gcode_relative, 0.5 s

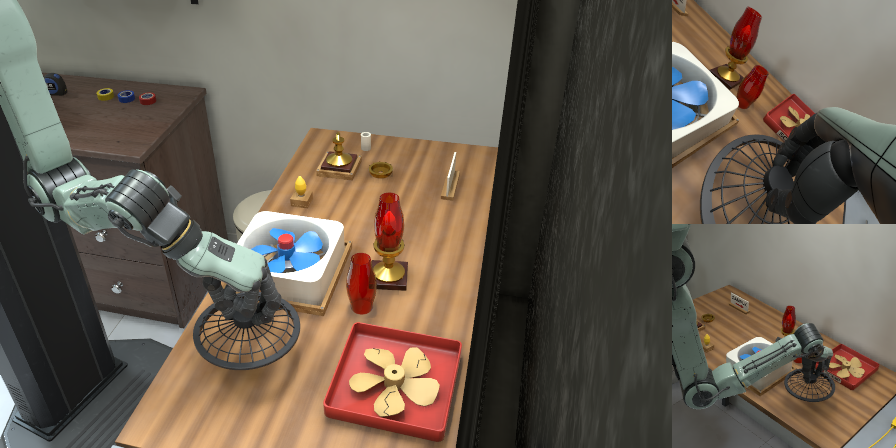R 556 -51 111, 0 -1 -100, 91 40 0, 29, tips 20 32 148, 31 80 150, 7 80 149, -14 51 68. Base. Camera 1110 -682 897, -41 69 -60, 88 48 -4

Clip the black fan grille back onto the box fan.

G91 G1 X-6.1 Y24.9 Z26.2 A0.0 B0.0 C0.0 S13.7
